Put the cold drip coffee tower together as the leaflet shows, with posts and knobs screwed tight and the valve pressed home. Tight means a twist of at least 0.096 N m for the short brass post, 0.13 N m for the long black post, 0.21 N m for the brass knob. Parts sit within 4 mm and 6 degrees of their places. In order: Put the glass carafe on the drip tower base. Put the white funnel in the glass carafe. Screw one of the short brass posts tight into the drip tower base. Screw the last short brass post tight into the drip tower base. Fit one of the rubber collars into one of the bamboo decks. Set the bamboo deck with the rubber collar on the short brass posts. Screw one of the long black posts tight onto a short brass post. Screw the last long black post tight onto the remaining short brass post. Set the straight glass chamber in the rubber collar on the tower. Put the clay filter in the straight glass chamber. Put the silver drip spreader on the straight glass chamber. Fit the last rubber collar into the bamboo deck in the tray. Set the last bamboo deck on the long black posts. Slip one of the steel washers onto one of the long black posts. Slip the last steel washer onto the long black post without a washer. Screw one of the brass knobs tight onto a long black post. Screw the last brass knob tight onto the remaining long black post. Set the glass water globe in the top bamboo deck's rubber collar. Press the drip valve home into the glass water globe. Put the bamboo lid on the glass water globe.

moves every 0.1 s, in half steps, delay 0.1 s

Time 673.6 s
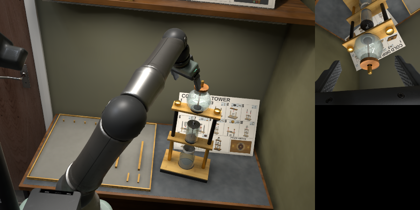C535 R542644493533586538424500565090e492603387

hold
hold
hold
hold
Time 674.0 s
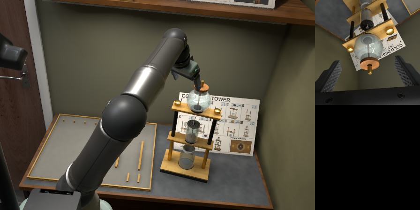C535 R542644493533586538424500565090e492603387

done
